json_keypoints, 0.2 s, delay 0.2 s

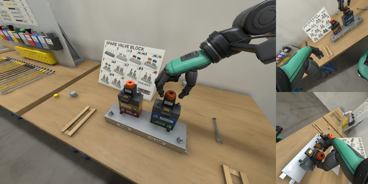R 405 -151 224, 1 -1 -100, 34 94 0, 44, tips 15 18 124, 24 77 125, 6 77 125, -10 41 62, -21 40 55. L 269 329 303, -1 0 -100, -86 50 1, 55, tips 15 -12 124, 24 -81 125, 6 -82 126, -9 -40 66, -22 -39 59. Base. Camera 183 -11 429, 76 -10 -65, -11 -99 2
{"right": {"points": [404.2, -150.5, 343.9, 394.3, -181.4, 224.0, 416.3, -121.1, 223.8], "thumb": [14.8, 17.8, 124.2], "index": [24.1, 76.6, 125.3], "middle": [6.4, 77.2, 125.2], "ring": [-9.9, 40.8, 62.0], "little": [-21.3, 39.7, 55.4]}, "left": {"points": [269.6, 329.0, 422.6, 236.5, 347.9, 302.8, 300.9, 310.4, 302.3], "thumb": [14.9, -11.8, 124.2], "index": [23.6, -80.8, 125.1], "middle": [5.9, -81.7, 125.5], "ring": [-9.4, -39.8, 65.8], "little": [-21.6, -39.3, 59.1]}, "base": [0.0, 0.0, 0.000]}

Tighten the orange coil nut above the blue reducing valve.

{"right": {"points": [407.9, -153.5, 343.4, 422.7, -177.4, 223.3, 392.9, -128.4, 223.6], "thumb": [14.8, 21.6, 124.2], "index": [24.1, 74.6, 125.3], "middle": [6.4, 74.6, 125.2], "ring": [-9.8, 40.1, 66.0], "little": [-21.3, 39.0, 59.4]}, "left": {"points": [269.8, 329.1, 422.7, 236.6, 348.1, 303.0, 301.0, 310.5, 302.4], "thumb": [14.8, -11.4, 124.2], "index": [23.6, -81.4, 125.1], "middle": [6.0, -82.1, 125.5], "ring": [-9.4, -39.9, 65.3], "little": [-21.5, -39.3, 59.1]}, "base": [0.0, -0.1, -0.001]}
